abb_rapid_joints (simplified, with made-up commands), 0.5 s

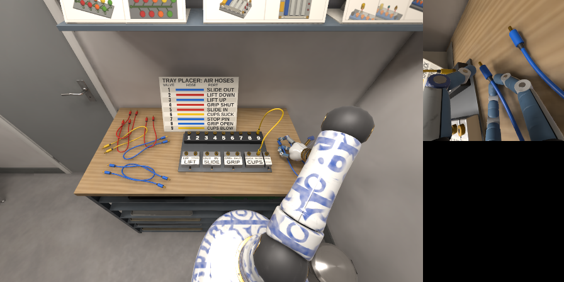R joints 33 52 -13 106 100 56 30, 572 -222 23, 74 33 -59, -54 -24 -81, 24, tips 0 -42 148, 8 4 147, -8 4 147. Torso joints 593. Base. Head 0 50. Camera 17 151 733, 64 0 -77, 0 -100 0
MoveAbsJ [32.6,52.3,-12.9,105.5,100.1,56.4,30.4], v10, fine, tool0;
g_MoveTo 24.2;
Set_thumb [0.0,-42.0,147.9];
Set_index [8.0,4.3,147.4];
Set_middle [-8.0,4.5,146.9];
Set_torso [593.4];
Set_base [0.0,0.0,0.0];
Set_head [0.0,50.0];

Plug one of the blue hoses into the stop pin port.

MoveAbsJ [32.6,52.3,-12.9,105.5,100.0,56.5,30.5], v10, fine, tool0;
g_MoveTo 15.5;
Set_thumb [0.0,-29.6,150.5];
Set_index [7.5,4.1,147.0];
Set_middle [-7.0,4.4,146.5];
Set_base [0.1,-0.1,0.0];
